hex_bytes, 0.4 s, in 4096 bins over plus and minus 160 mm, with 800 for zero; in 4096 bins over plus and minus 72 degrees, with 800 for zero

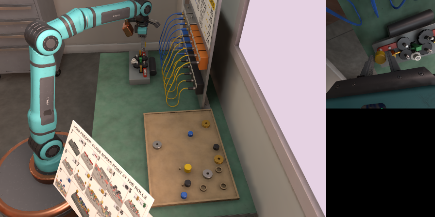R -97 912 1432, 0 100 0, -3 0 -100, 37. Base. Camera 1018, 1 71 70, 100 -2 0

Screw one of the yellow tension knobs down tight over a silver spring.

8047FB8067FF7FF7F9FFF800800800
